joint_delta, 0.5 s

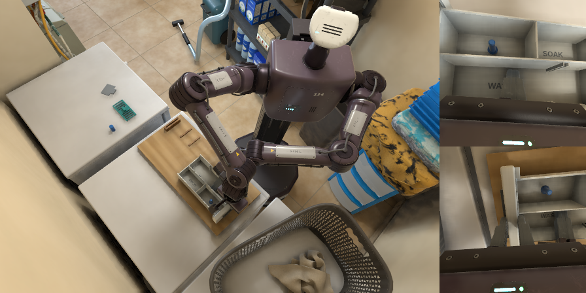R joints -50 142 40 106 -60 23 12, 483 -240 105, 0 1 -100, -67 -74 0, 17. L joints 84 -19 -102 78 -49 -27 135, 400 -308 41, 35 -49 -80, -71 -69 11, 0. Torso joints 711. Base. Camera 755 -295 1149, -44 0 -90, -7 100 3

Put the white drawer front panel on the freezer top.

R522500502500485520495483 L494496493488503507495500 B500500500
